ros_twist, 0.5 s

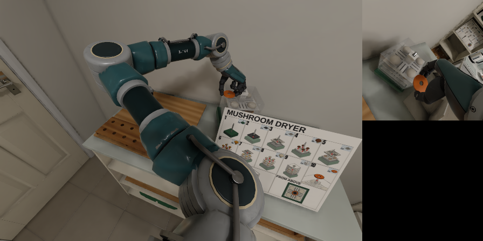R 83 -641 264, 0 1 -100, -90 -43 0, 45, tips 15 17 124, 24 77 125, 7 77 126, -10 43 56, -22 41 51. Base. Head -68 45. Camera 83 -80 613, 26 -65 -71, -93 -37 0

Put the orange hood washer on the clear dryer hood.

twist: {linear: {x: -0.148, y: -0.105, z: 0.021}, angular: {x: 0.00, y: -0.01, z: 0.20}}
gripper: {position: 0.030}
thumb: {thumb_x: 0.000, thumb_y: 0.000, thumb_z: 0.000}
index: {index_x: 0.000, index_y: 0.000, index_z: 0.000}
middle: {middle_x: 0.000, middle_y: 0.000, middle_z: 0.000}
ring: {ring_x: 0.000, ring_y: 0.000, ring_z: 0.000}
little: {little_x: 0.000, little_y: 0.000, little_z: 0.000}
cmd_vel: {linear: {x: 0.000, y: 0.000}, angular: {z: 0.000}}
head: {pan: 0.00, tilt: 0.00}
